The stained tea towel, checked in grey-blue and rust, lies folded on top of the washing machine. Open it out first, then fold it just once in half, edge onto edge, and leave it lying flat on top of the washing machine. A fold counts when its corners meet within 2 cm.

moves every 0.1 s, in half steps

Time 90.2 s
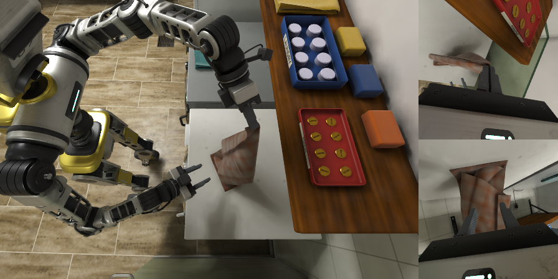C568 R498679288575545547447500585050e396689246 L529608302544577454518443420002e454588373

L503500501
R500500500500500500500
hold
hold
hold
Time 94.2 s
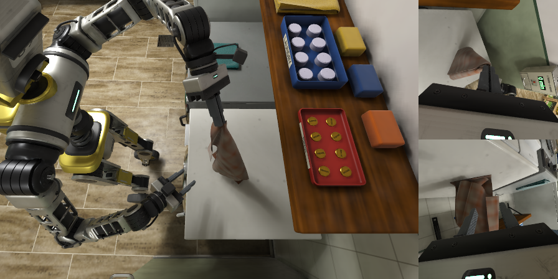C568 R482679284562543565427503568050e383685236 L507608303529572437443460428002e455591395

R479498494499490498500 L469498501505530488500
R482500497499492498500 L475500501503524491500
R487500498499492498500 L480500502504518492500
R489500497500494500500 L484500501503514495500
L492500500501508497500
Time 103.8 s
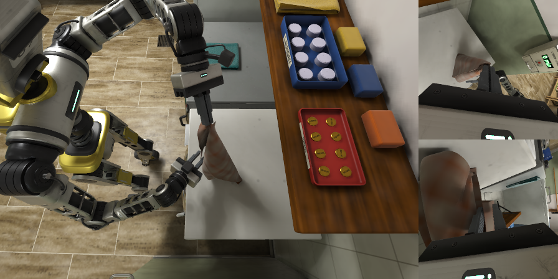C568 R495685308554536576418499558020e400690250 L500607303521573435425469441002e455593398

R500500500500500500497
hold
R500500500500500500497
hold
R500500500500500500497
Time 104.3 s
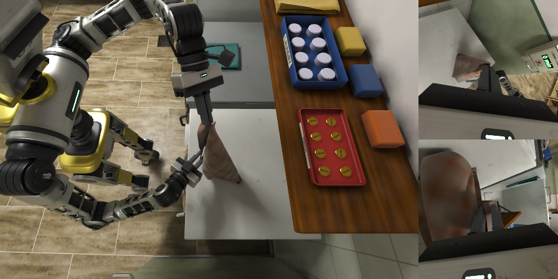C568 R495685308554536576418499558011e400690250 L500607303521573435425469441002e455593398

hold
R500500500500500500497
hold
R500500500500500500497
hold
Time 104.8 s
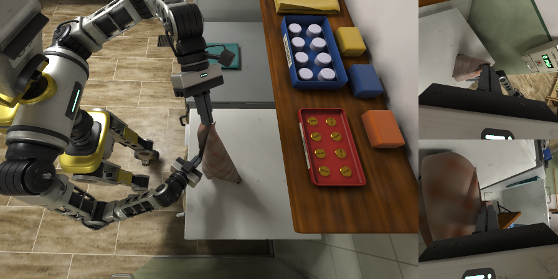C568 R495685308554536576418499558002e400690250 L500607303521573435425469441002e455593398

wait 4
R499498498
R498486488497500497500 L497494509499496504500
R497474476494502495500 L491486519497490509500e491488519
R495466464489502493500 L487478531492482515500e485486534
R495464458486502490500 L483476539490476522500
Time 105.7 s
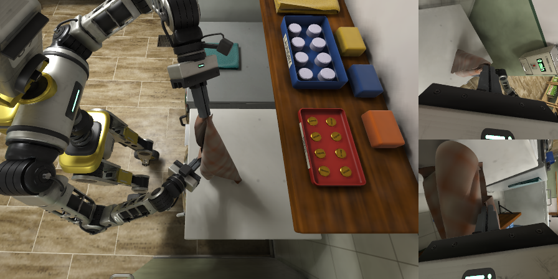C568 R494680303556537574419505559002e400689247 L498605307521572434432462437002e453591402

R496460459486504488500 L480476542491474524500
R498456467486504488500 L477476541491474524500
R499452477484502488500 L477478539491474524500
R505450488483500486500 L477480539489474524500
R516450497480496483500 L475482539491476524500
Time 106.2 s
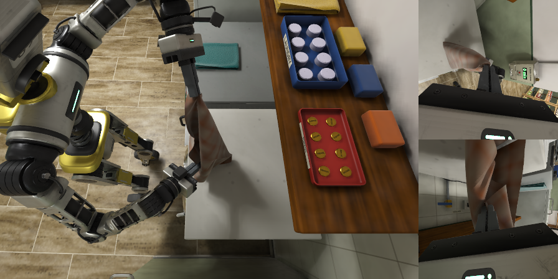C568 R495666295562541567422525558002e403686240 L492598319522570432463442428002e448589413

R530450503474494479500 L473480540491476524500
R545448505472492477500 L470482539491476524500
R554446506472492477500 L470484537490476522500
R559446509472492477500 L469486535490476522500
R558444511472492477500 L470488530491474524500
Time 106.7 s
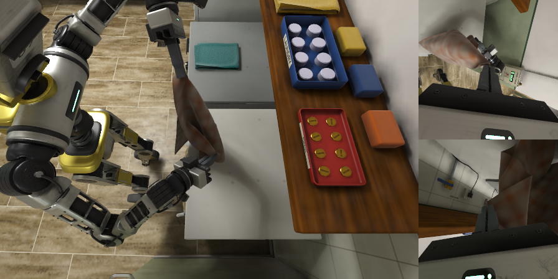C568 R508652297567543561427554542002e422677239 L483594329523568431494430429002e441588423

R552442513474490477500 L472490525493476523500e472490530
R547442515476488476500 L474492523492478521500
R543440518476486476500 L475494520491480519500
R543438522476484478500 L477496520491480519500
R542438527476484478500 L476496518493480519500
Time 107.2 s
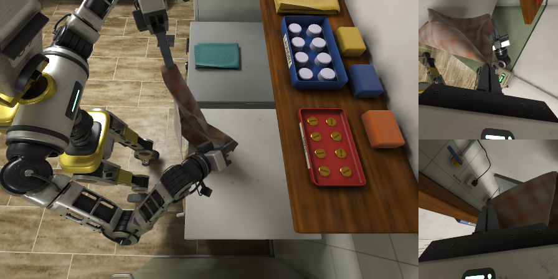C568 R521636302568543559438576517002e439665241 L476592335524567430522426436002e435587430

R541436529476484478500 L478494515493480519500
R538436534476484478500 L479496515493480519500
R534436535476484478500 L479496515493480519500
R530436537476484478500 L481496512491478519500
R526434536476484478500 L484496509491478518500
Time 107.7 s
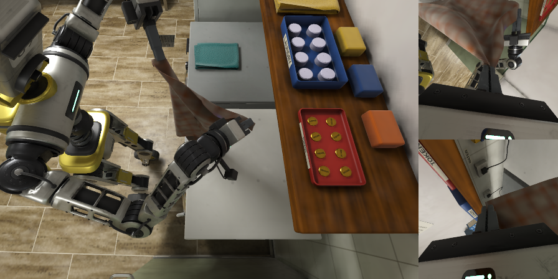C568 R530618312568542560454588490002e452649248 L471591338526567430546428448002e429586435

R523434539476484476500 L485496507491480519500
R519436540478482476500 L487498506492478521500
R517436541478482477500 L487496506492476521500
R516434543478482477500 L487496504491478519500
R514434546478482476500 L487496504491478519500e482490508
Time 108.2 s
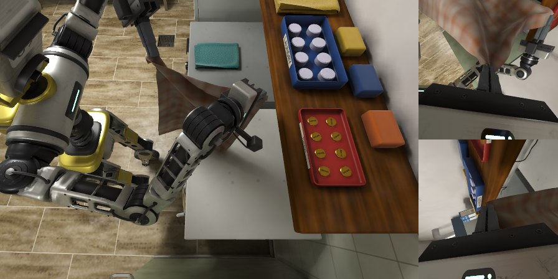C568 R535602322567540563475591467002e460632256 L467590339528566430566434464002e426585437

R513436548478482476500 L489496506492476521500
R511434549478484477500 L490496503492476521500
R509436550478484477500 L492498502491478519500
R506442546481484479500 L492498502491480518500
R504450541484486482500 L494498502493482517500
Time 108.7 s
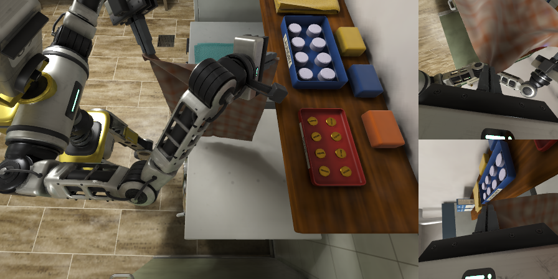C568 R537584336564539566504584446002e462615268 L465589340531566431584447487002e422583438

R504462532488490487500 L496498501495486512500
R501472525491494490500 L498498501497490509500
R500484513496496495500
hold
hold
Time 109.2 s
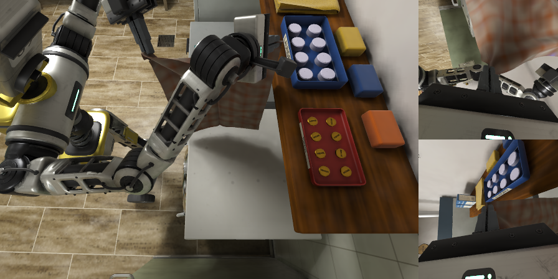C568 R538579341564539567511581442002e461608273 L464589341531566432588452493002e421583438

R500500500
hold
hold
hold
hold
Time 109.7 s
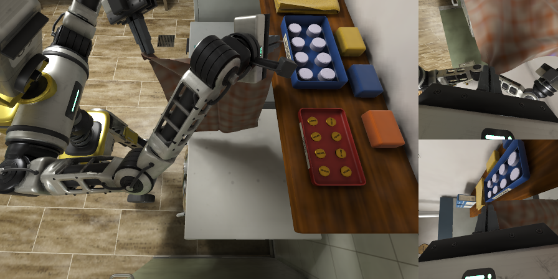C568 R538579341564539567511581442002e461608273 L464589340531566432587452493002e421583438

hold
hold
hold
hold
hold
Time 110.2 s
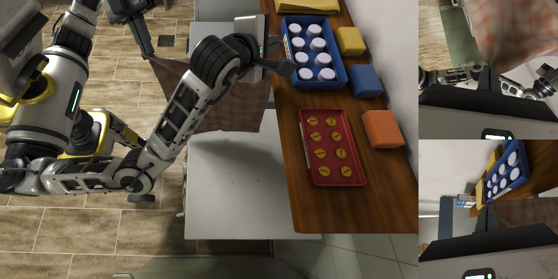C568 R538579341564539567511581442002e461608273 L464589340531566432587452493002e421583438

hold
hold
hold
hold
hold
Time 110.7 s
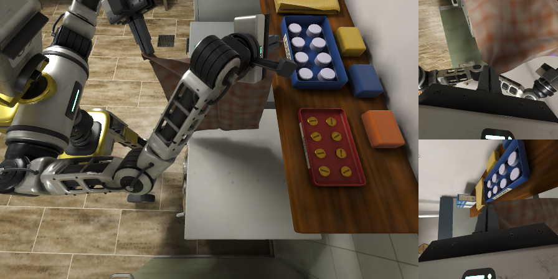C568 R538579341564539567511581442002e461608273 L464589341531566432587452493002e421583438

hold
hold
hold
hold
hold
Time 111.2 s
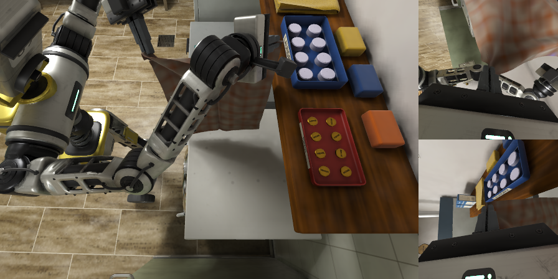C568 R538579341564539567511581442002e461608273 L464589341531566432587452493002e421583438

hold
hold
hold
hold
hold
hold
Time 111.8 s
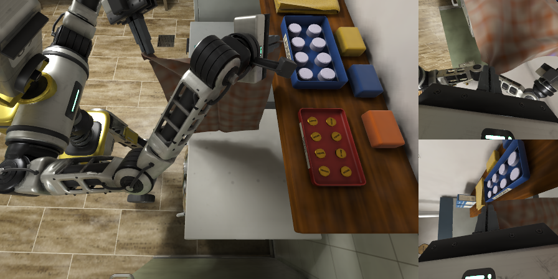C568 R538579341564539567511581442002e461608273 L464589341531566432587452493002e421583438

R500494521499500498500 L500500521499498503500
R500490548501500496500 L502502547497496503500
R499484578501498496500 L503504577497494505500
R500484594503498495500 L505506595497492509500e459542542
R501486596503496491500 L505514595496490514500e456544541
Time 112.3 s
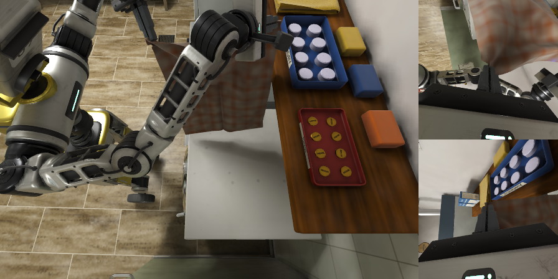C568 R538576355564536568514581443002e459603284 L465590355531566431590456498002e415590446

R502500579503496489500 L504526579496488514500
R503536529496500495500 L503554530498490513500
R502576479492502500500 L502578479502494512500
R503596451490502503500e524576436 L501586451503498510500
R501598449490502503500e516576436 L500584448502500508500
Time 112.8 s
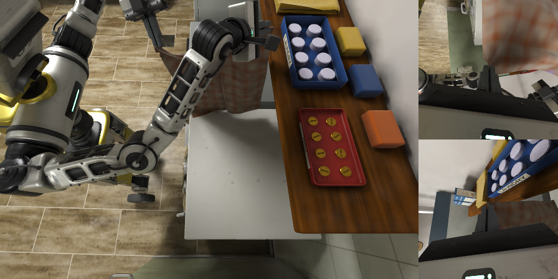C568 R538589360565537567517578440002e461612283 L465605360528568433594466505002e412598450

R500594452490502503500e509572443 L500582452500498506500
R501594449490502503500 L499580450499498504500e524498488
R505592444489504504500 L504580444499500504500e531494486
R509590443489504504500 L507580443499500503500e540494479
R514592443489504504500 L510580446497498503500
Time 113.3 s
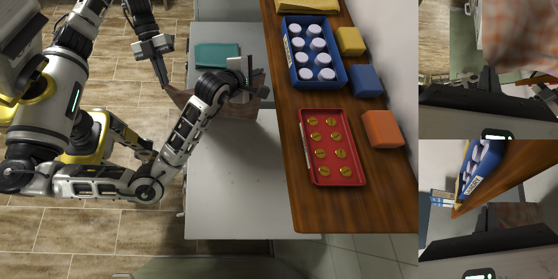C568 R539614346566544561513573433002e462629269 L466628346525569433595470506002e420598447

R518590444488504502500 L514576445
R521586441488502502500 L517574442
R523584438490502503500 L519574440496500501500
R525584438490504503500 L523572440e561500447
R525584438489504504500 L525572440496498501500
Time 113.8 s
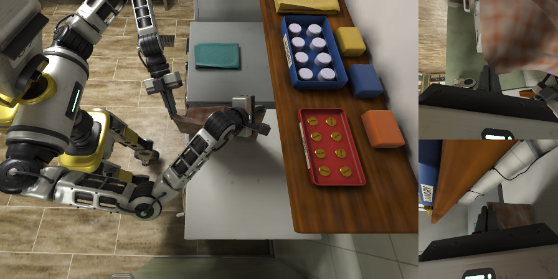C568 R545638330567551554510566425002e458641259 L471648330524568431596472507002e436598435

R524582436489504504500 L525570438
R523582434488504502500 L524570436497498503500
R523580432488504502500 L523568434
R522578430488504502500 L523566432496498501500
R517578428488504502500 L520564431496498501500
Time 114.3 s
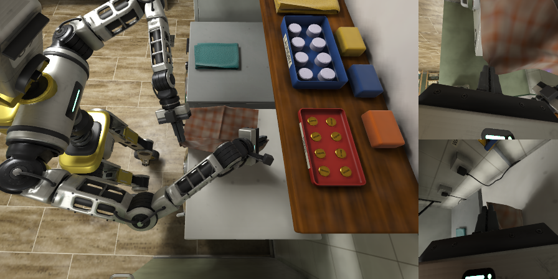C568 R552660312567558545506557418002e454648252 L477667312524567429596474508002e452607418

R515578426486504502500 L518564429496498501500e537566438
R514576424483506499500 L516564426492498500500e530574436
R511574423480506498500 L515564422490498501500
R510572419478504496500 L515562420490498501500
R510568417476504497500 L515558420489498499500
